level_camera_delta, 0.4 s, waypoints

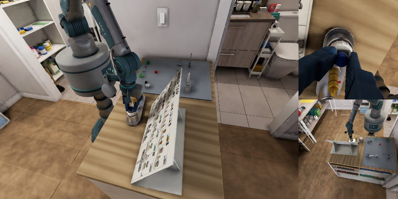R -142 514 473, -16 99 4, -97 -16 19, 21. Base. Camera 615, -6 70 71, 100 8 0

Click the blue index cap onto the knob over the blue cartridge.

R500502500500500500494
